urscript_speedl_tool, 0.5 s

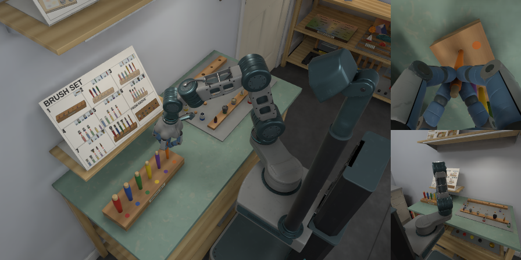R -121 1038 817, -16 99 5, -28 1 -96, 9, tips 0 -12 157, 14 0 157, 0 16 156, -14 0 156. Base. Camera 1184, 0 76 65, 100 0 0

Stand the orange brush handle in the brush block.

speedl(in_tool([0.003, 0.001, 0.026, 0.00, 0.00, 0.00]), a=5)
rq_move(255)
set_thumb([0.000, 0.000, 0.000])
set_index([0.000, 0.000, 0.000])
set_middle([0.000, 0.000, 0.000])
set_ring([0.000, 0.000, 0.000])
set_base([0.000, 0.000, 0.000])
